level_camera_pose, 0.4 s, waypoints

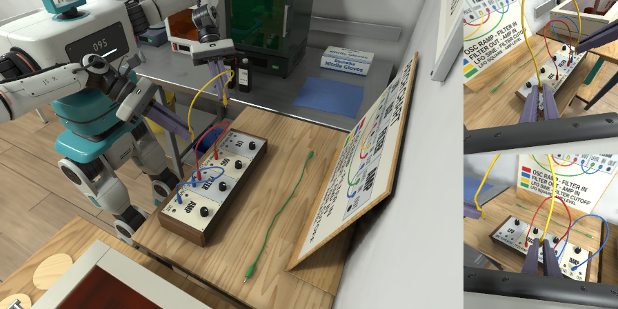R -138 462 574, 76 64 -12, -15 0 -99, 10. L -43 459 738, 22 64 -74, -96 1 -27, 10. Base. Camera 657, -3 69 72, 100 4 0
R466616394576564488485500401010 L489615434522564426404501473010 B500500500

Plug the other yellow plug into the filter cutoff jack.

R468632392574564479472500404000 L491631434522564427404501472000
